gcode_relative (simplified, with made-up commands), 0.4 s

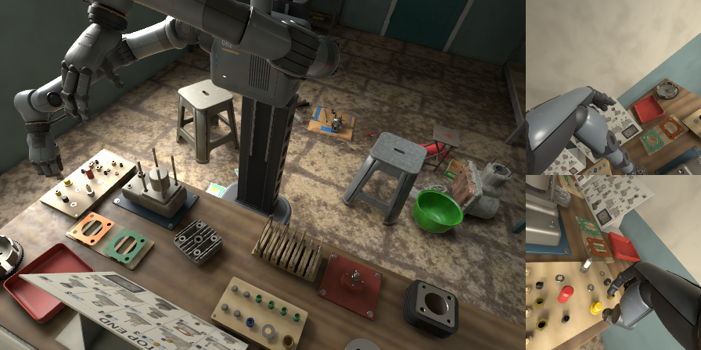R 575 -425 60, 0 0 -100, 76 66 0, 13, tips 17 25 123, 25 66 124, 6 44 74, -13 40 67. L 580 -112 455, 0 0 -100, -100 0 0, 96, tips 17 13 122, 29 -106 123, 6 -107 125, -18 -107 121. Base. Camera 947 400 832, -65 -24 -72, -43 90 9

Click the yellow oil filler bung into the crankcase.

T1 G91 G1 X-2.7 Y0.5 Z-9.3 A0.0 B0.0 C-0.2 S15.6
T1 M100 (thumb) 0.4 1.1 0.3
